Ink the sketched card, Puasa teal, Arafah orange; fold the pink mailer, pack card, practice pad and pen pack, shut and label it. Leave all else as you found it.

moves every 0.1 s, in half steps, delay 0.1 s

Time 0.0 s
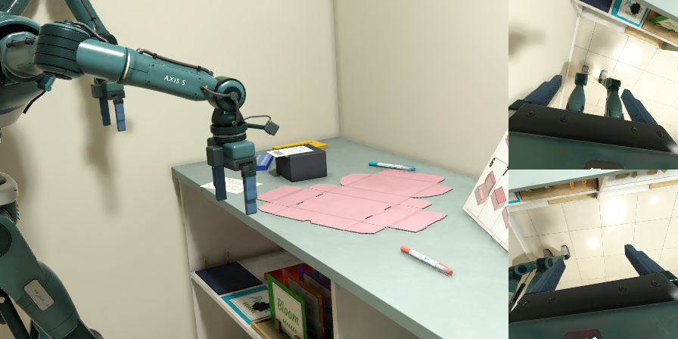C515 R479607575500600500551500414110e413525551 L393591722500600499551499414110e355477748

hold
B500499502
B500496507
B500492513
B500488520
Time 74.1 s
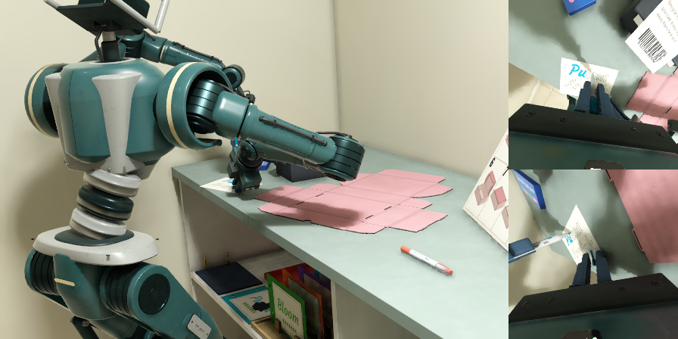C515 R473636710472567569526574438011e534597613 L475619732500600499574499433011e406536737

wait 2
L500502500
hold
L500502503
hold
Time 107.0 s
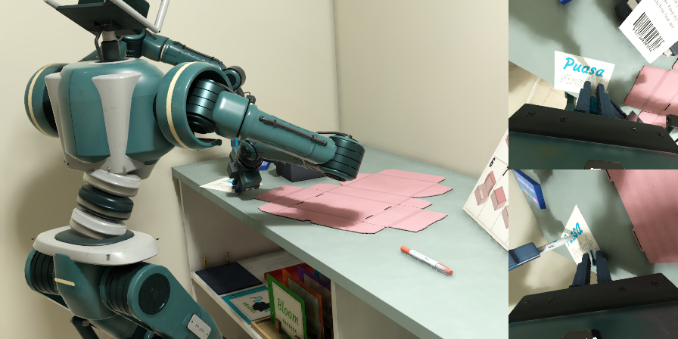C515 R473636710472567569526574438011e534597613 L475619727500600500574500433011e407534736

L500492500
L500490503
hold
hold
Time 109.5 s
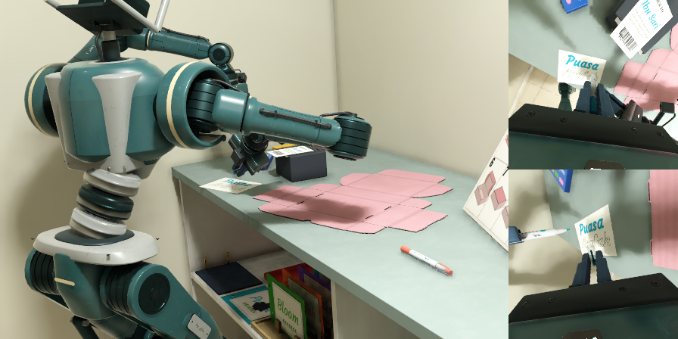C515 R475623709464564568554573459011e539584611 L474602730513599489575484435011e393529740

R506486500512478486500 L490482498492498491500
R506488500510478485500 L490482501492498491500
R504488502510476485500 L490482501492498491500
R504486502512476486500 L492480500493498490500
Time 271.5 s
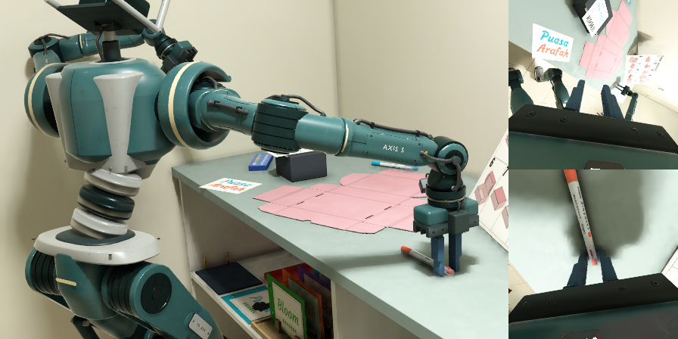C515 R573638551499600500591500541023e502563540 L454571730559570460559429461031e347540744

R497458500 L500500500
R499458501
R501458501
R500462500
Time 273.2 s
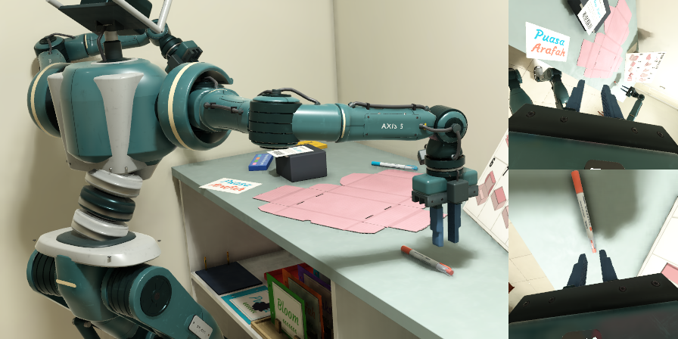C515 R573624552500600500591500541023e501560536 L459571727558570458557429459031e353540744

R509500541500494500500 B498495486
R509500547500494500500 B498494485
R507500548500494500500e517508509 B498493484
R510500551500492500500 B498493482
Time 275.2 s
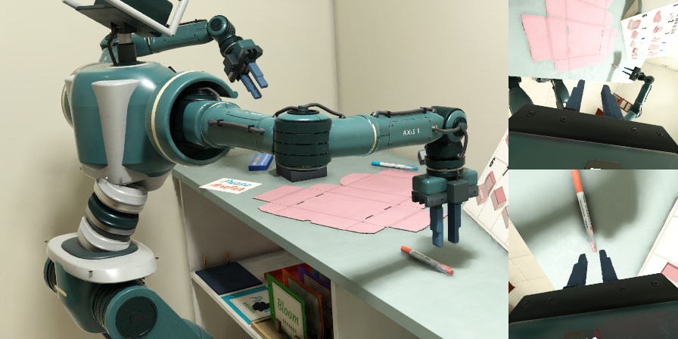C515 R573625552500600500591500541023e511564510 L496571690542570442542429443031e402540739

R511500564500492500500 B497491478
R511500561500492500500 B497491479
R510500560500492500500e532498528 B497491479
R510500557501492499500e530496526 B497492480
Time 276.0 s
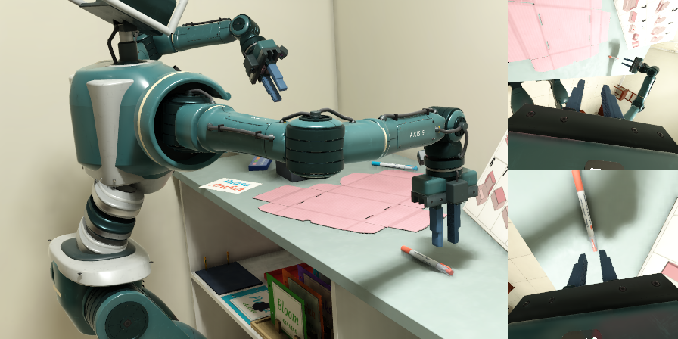C515 R573625551500600500591500541023e515565503 L507571673534570438534429439031e420540734

R508500540501494501500 B498495486
R506500536500496500500 B499495488
R505500531500496500500 B499495489
R506500527500496500500 B499496490
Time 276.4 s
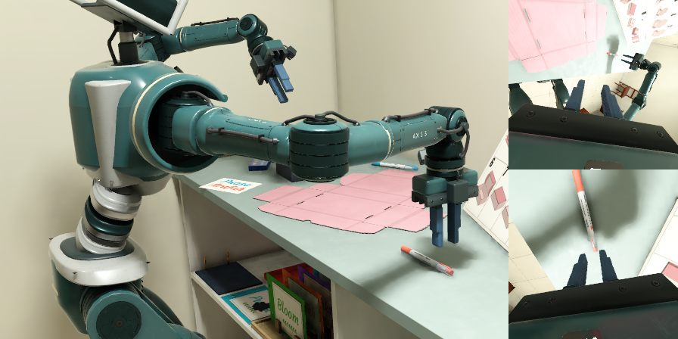C515 R573625551499600500591501541023e516565502 L511571667532570436532429437031e425540731

R505500523 B499497492
R504500518500498500500 B499497494
R502500514 B499498495
R501500507500498500500
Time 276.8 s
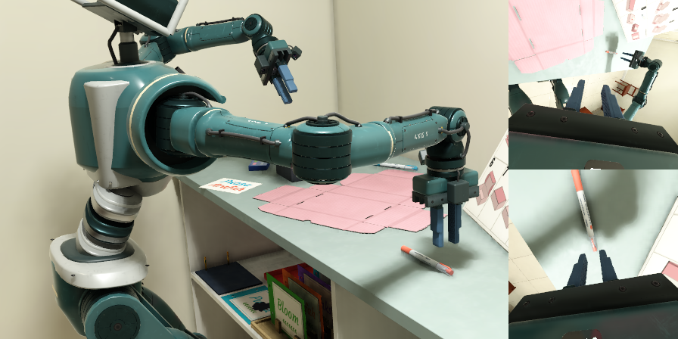C515 R573625551499600500591501541023e516566501 L512571664530570436530429437031e428540730

B500500499
R500500503
hold
R500500500
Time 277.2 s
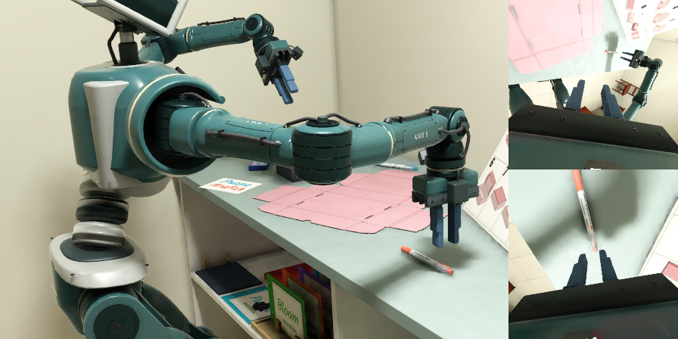C515 R573625551499600500591501541023e517566502 L513571663530570435530429437031e428540730

hold
hold
L508512500506498503540
L518528502510494507540
L528544504517490512540
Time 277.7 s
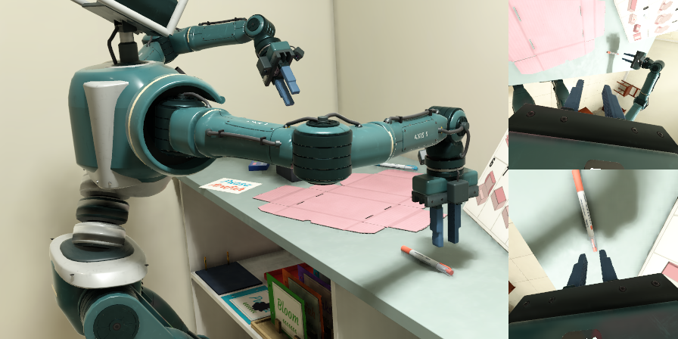C515 R573625551499600500591501541023e517566501 L515574663529573439533432435044e431539729

L534558504521488516540
L537562504522488518540
L537562507524488516540e556478469
L537560507524488516539e556478463
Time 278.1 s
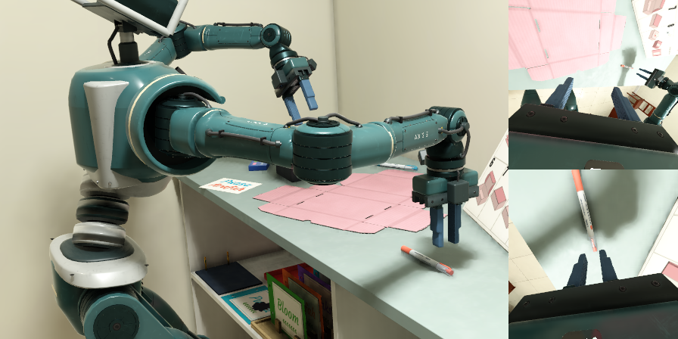C515 R573625551499600500591501541023e517566501 L522587665524586454547449428080e442535724

L535556505522488515500e558482462
L532554505522488515500
L531554506524488516500
L530554505524486516500
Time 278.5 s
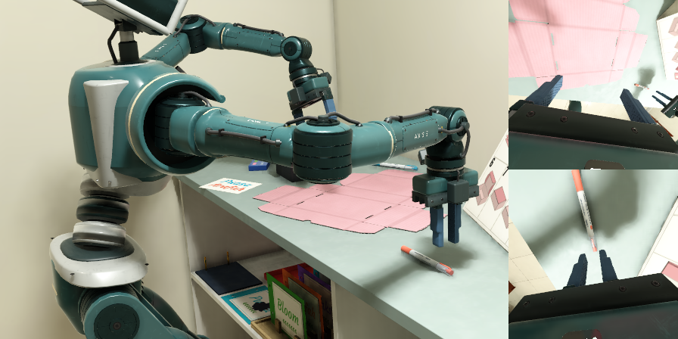C515 R573625551499600500591501541023e517566501 L529599666516595472559468426110e455532715

L531554504522486515500
L534556504522488515500
L535558502522488515500e562516438
L531560504519490515500e555522442
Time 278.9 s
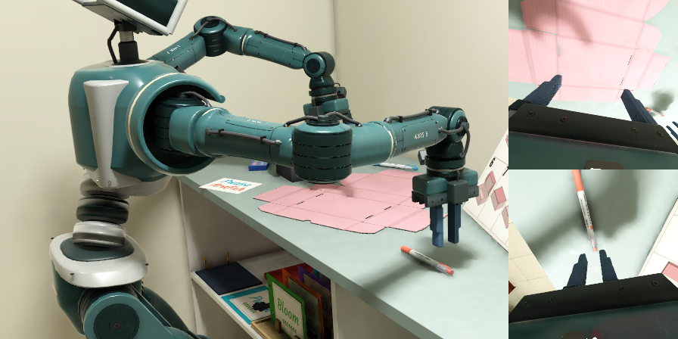C515 R573625551499600500591501541023e517566501 L537612667506599490569488428110e469535702

R500500500 L525558503515492510500e544530453
L517560503511494506500
L510558502506498503500
L504556502503500500500
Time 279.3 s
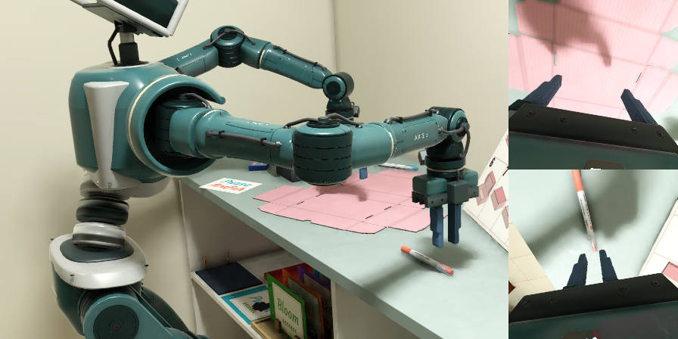C515 R573625551499600500591501541023e517566501 L541625667500600499572499431110e477542695

L501554501
L500544497500500500500
L500532497
L500516500
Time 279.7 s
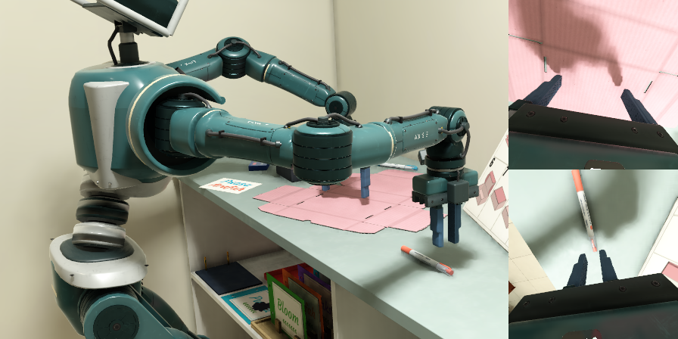C515 R573625551499600500591501541023e517566501 L541635667500600499572499431110e479548694

hold
L500500500
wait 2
L500506500
L497514500
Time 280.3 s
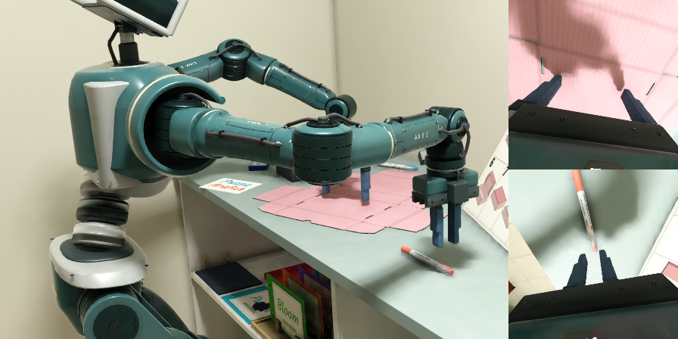C515 R573625551499600500591501541023e517566501 L541636667500600499572499431110e479549694

L497518500
L500516500
L500510500
L500504500
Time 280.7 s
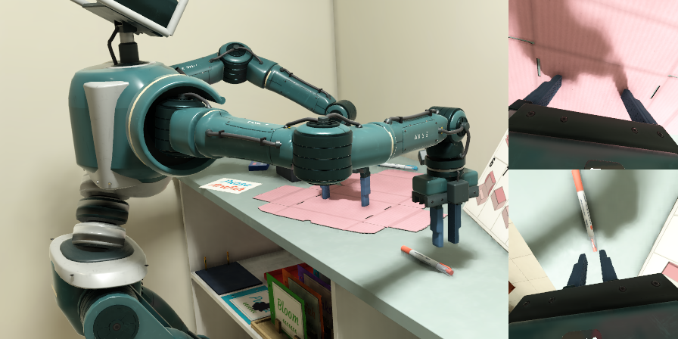C515 R573625551499600500591501541023e517566501 L541639667500600499572499431110e479551694

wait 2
L500504500
L499506499
L490506493500504500500
L483506485500508500500
L478506482500508500500
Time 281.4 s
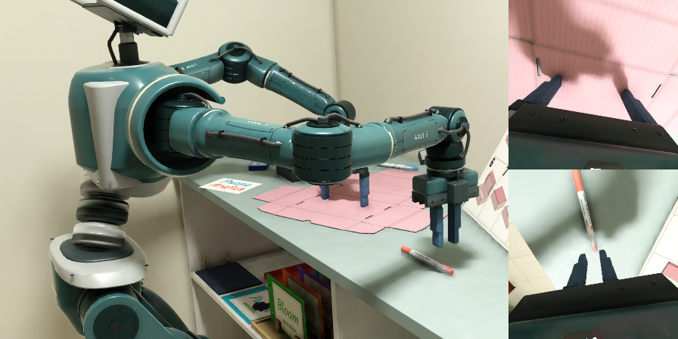C515 R573625551499600500591501541023e517566501 L539639666500600499570499429110e479550694

L478506482499510501500
L479506481499510501500
L478508480499510501500
L478506480500510500500
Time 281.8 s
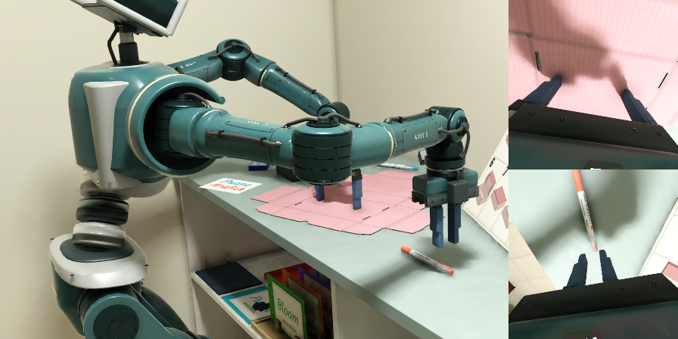C515 R573625551499600500591501541023e517566501 L535639662500600499565499424110e478548695

L479506481500508500500
L481506483499508501500
L479506481499510501500
L479506481499510501500
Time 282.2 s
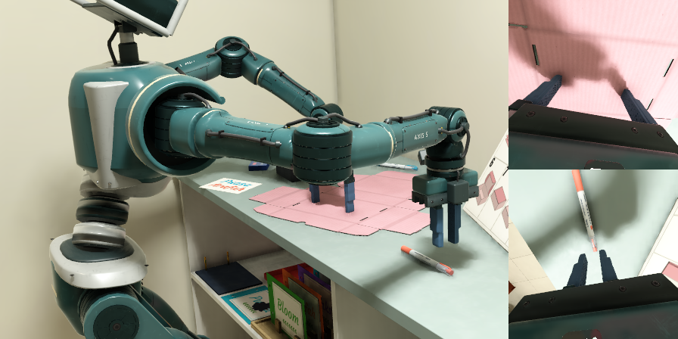C515 R573625551499600500591501541023e517566501 L531639658500600499560499420110e477547696

L478506482499510501500e500490497
L478504482500510500500
L479504484500508500500
L479506481499508501500
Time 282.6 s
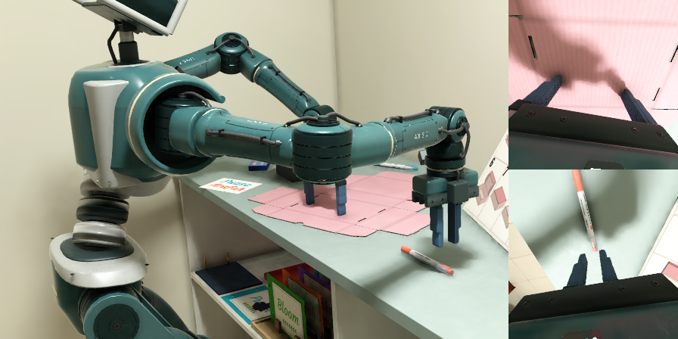C515 R573625551499600500591501541023e517566501 L526639655500600499554499416110e477544695

L481506483499510501500
L478506482499510501500
L478506482500510500500
L478506482500508500500
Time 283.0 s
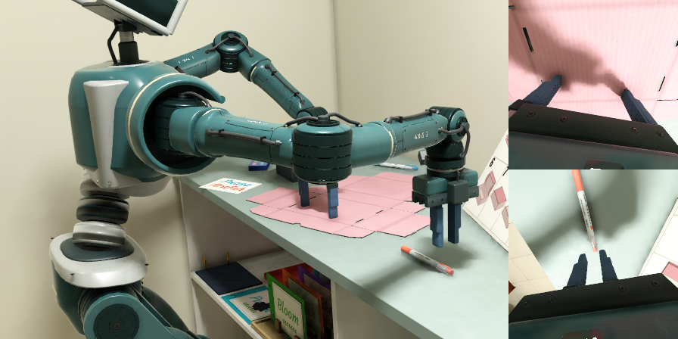C515 R573625551499600500591501541023e517566502 L522639651500600499548499412110e477543695

L479504484499508501500
L483506485499508501500
L489506488500506500500
hold
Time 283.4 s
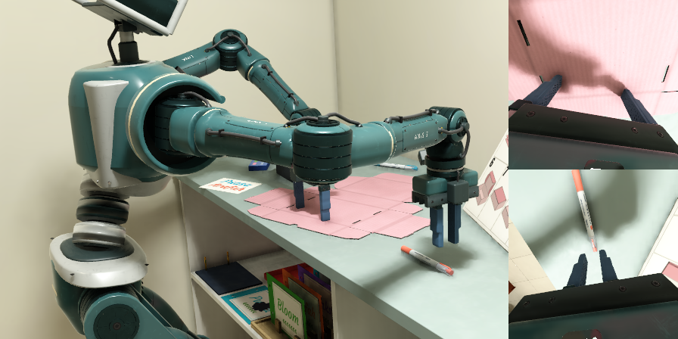C515 R573625551499600500591501541023e517566501 L519639648500600499543499410110e477543695

hold
hold
L499500499
L500496500
L511490509500494500500
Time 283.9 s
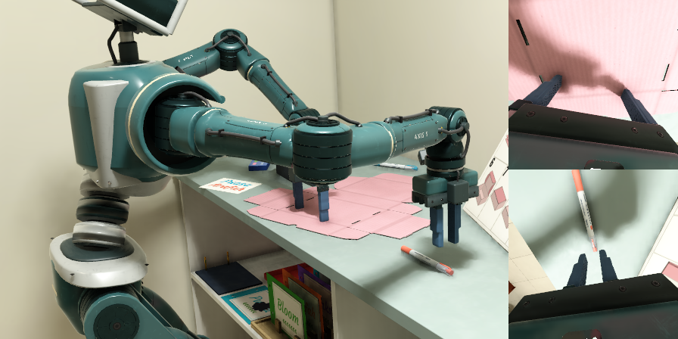C515 R573625551499600500591501541023e517566501 L518639648500600499542499409110e477543695

L525486518500486500500
L535490528500478500500e499500501
L542498532500474500500e501506499
L544500535500474500500e503512500
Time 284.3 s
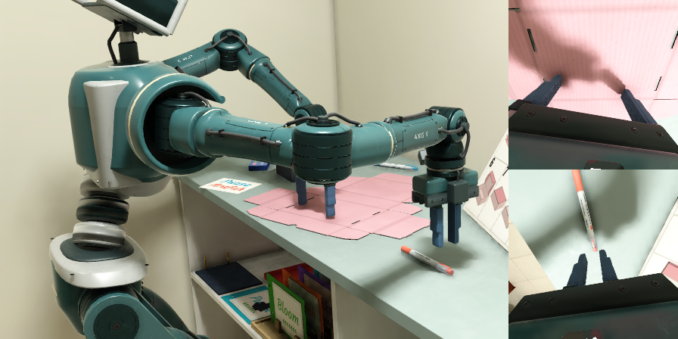C515 R573625551499600500591501541023e517566501 L524637652500600499553499415110e477543695

L543500534500476500500e504514499
L538504528501480499500
L526508519501484499500
L515512510
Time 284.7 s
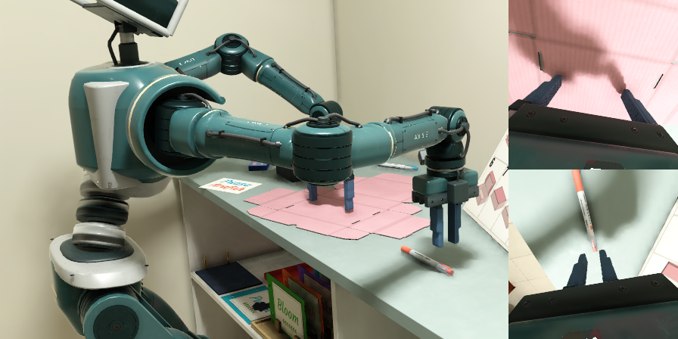C515 R573625551499600500591501541023e517566501 L533637659500600499567500426110e478546695

L506512503
L501510499
L500510500500500500500
hold
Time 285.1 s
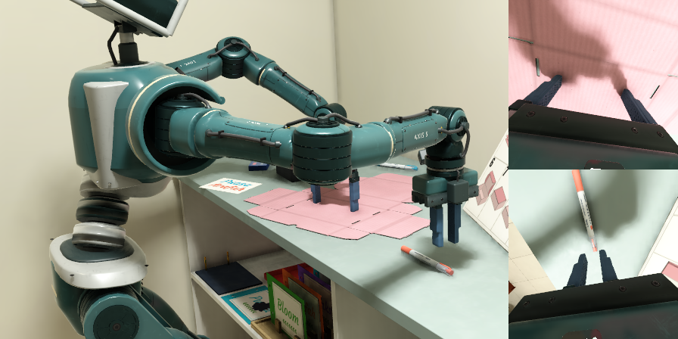C515 R573624551499600500591501541023e517566501 L534639660500600499568499427109e478548694

hold
L497512497500502500500
L494512497
L490512493499506501500
L485512490499508501500
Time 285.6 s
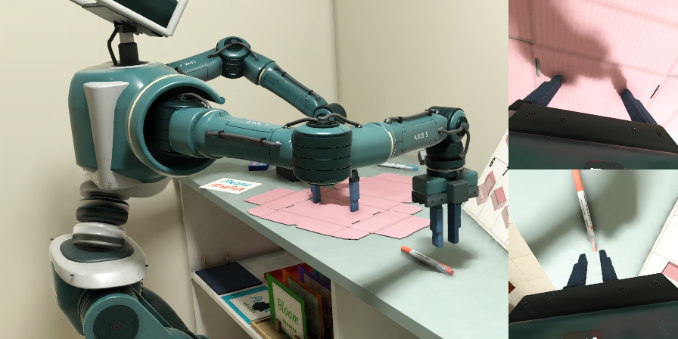C515 R573625551499600500591501541023e517566501 L534639659500600499567499426110e478547694

L482512487499508501500
L482512487499508501500
L482512487499508501500
L482512487499508501500
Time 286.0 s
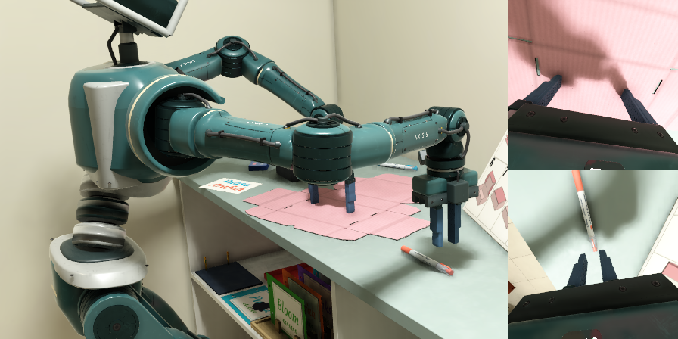C515 R573625551499600500591501541023e517566501 L531639657500600499563499422110e478547695

L485512490499506501500
L486512491499504501500
hold
L493510496499502501500
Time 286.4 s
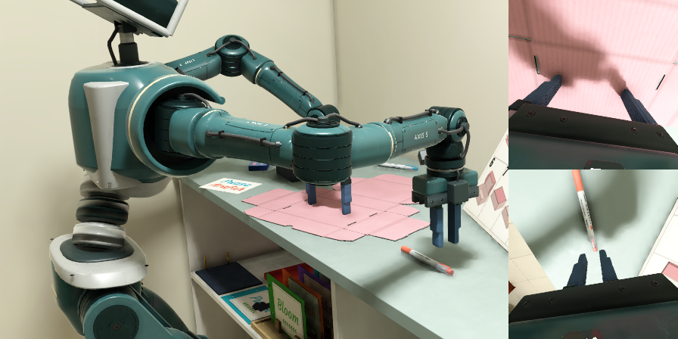C515 R573625551499600500591501541023e517566501 L530639656500600499561499421110e478546695

hold
hold
R502498523
R506494547
R507490574500502500500
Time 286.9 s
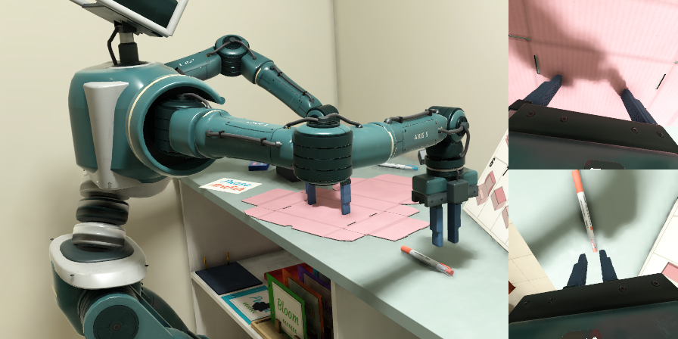C515 R573624553499600500591501541023e517566502 L529639656500600499561499421110e478546695

R508490592500506500477
R509498594500518500500
R509506591500528500500
R509512585500534500500e532502563
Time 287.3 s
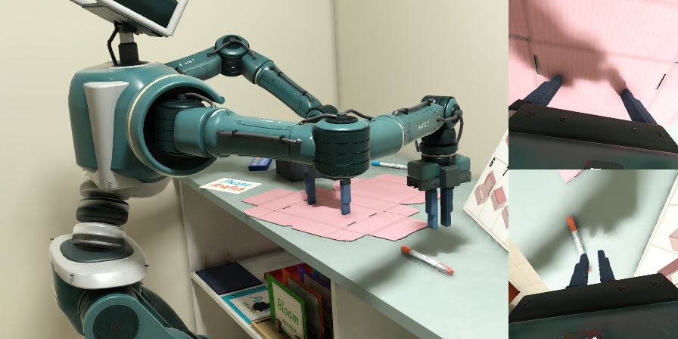C515 R575623573499600500595501532009e528568518 L529639656500600499561499421110e478546695

R508514581500536500500
R508514581500536500500
R506516582500536500500
R506518582501536499500
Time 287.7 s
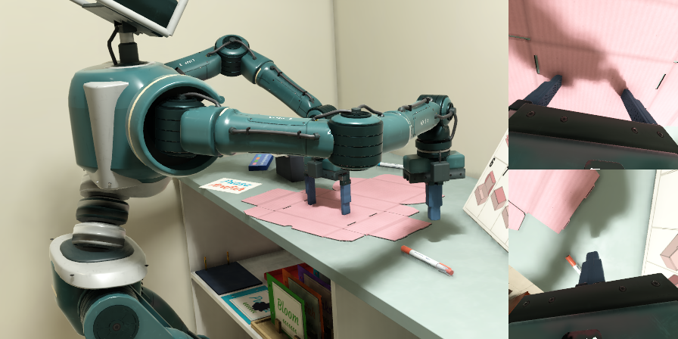C515 R577626592499600500600501505000e534569533 L529639656500600499561499421110e478546695

R508520584501536499500
R508518584500536500500
R508514584500536500500
R509512582501536499500e505500586
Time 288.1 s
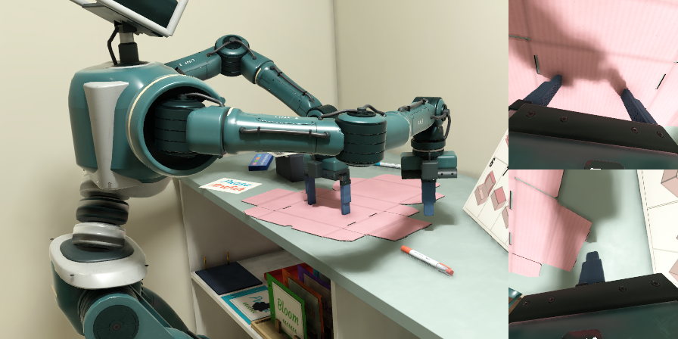C515 R578630610499600500597501478000e536572550 L529639656500600499561499421110e478546695

R508514581501536499500
R508520570500530500500
R507526554500524500500
R502526528500514497500
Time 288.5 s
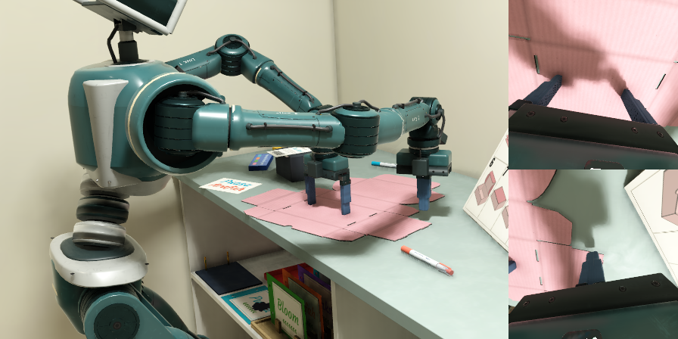C515 R580634626499600501589502454000e535573568 L529639656500600499561499421110e478546695

R497526506
R496520496500500500500
R497512497
R497508497
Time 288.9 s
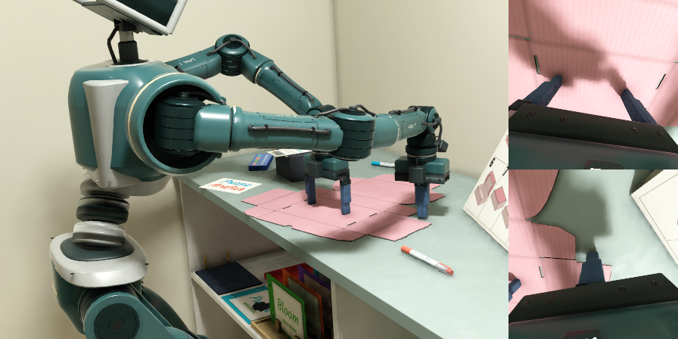C515 R580638628499600500587501451000e534575568 L529639656500600499561499421110e478546695

R497506497
R499504499
hold
hold
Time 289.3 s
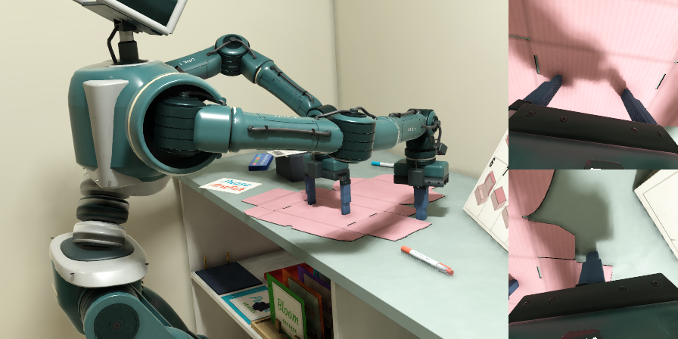C515 R579639628500600501587501451000e534576567 L529639656500600499561499421110e478546695

R496500496
R492500491 L494510497
R488500487 L492510494500504500500
R485500484 L487510493500506500500
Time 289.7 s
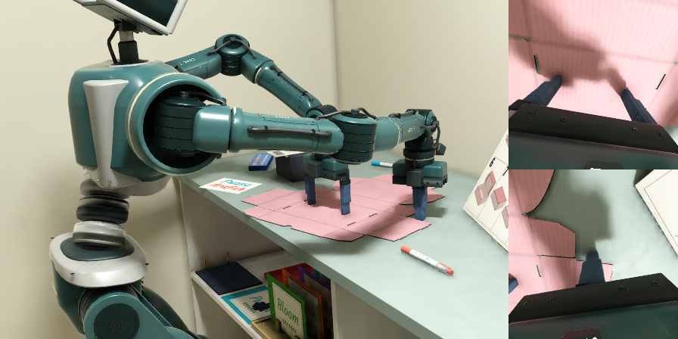C515 R578639626500600501587500451000e535576564 L529639656500600499560499420110e478546695

R485502484 L485510493499506501500
R485502484 L485510493499506501500
R485500484 L486510491500506500500
R483500485 L486510491500506500500
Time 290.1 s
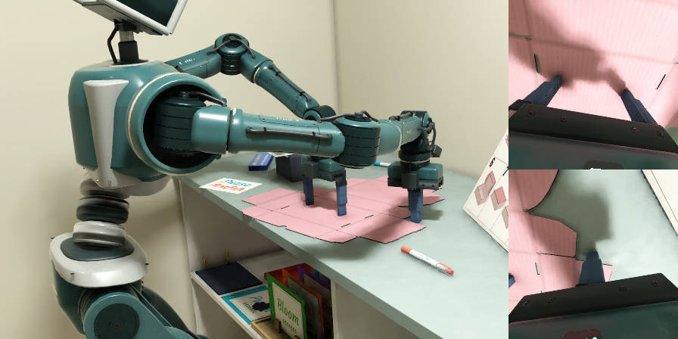C515 R574639622500600501587500451000e535576558 L527639654501600499556499417109e477545695

R483500485 L486510491499506501500
R485500484 L487510493499506501500
R485502484e502494476 L486510491499506501500
R485504484 L486510491500506500500e500496497
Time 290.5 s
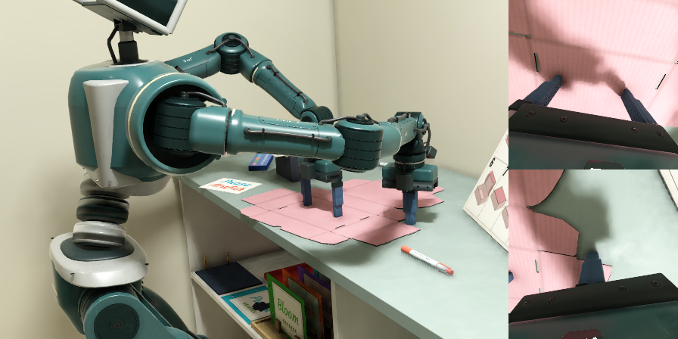C515 R571639619500600501587501451000e536576552 L525639653500600499552499415110e477545695

R485502484 L486510491499506501500e502494496
R483502483 L486510491499506501500e500498497
R483502485 L483510491499506501500
R483502485 L483510491500506500500
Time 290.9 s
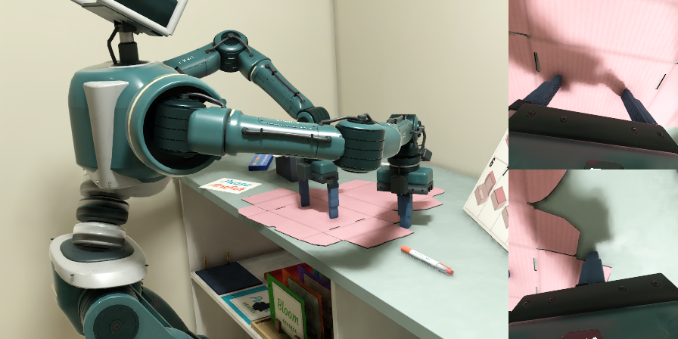C515 R567639616500600501587501451000e536576547 L523639652500600499549499413110e477543695

R483502483 L486510491500506500500
R483502483 L486510491499506501500
R490500490 L489510494
hold
